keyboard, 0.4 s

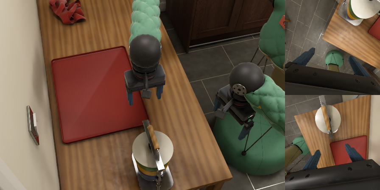R 7 828 595, 0 100 0, -96 0 -27, 80. L 269 866 532, 0 100 0, -52 0 86, 110. Camera 1153, 0 81 59, 100 0 0

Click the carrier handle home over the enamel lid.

R> a18 r4 w62
